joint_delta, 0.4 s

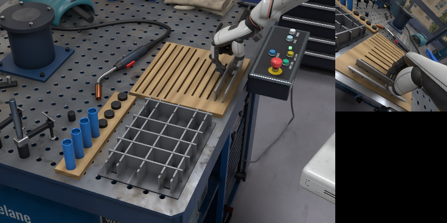R joints 18 17 115 39 31 -82, 622 -87 54, -4 -1 -100, 95 30 -4, 10, tips 22 51 177, 34 82 179, 9 83 178, -14 57 93, -30 55 84. Torso joints 542. Base. Camera -189 1246 1129, 49 -60 -63, -78 -63 0

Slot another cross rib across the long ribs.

R499500501504497497497t500503500i499496500m500497500r500500500l500500500 B500500500
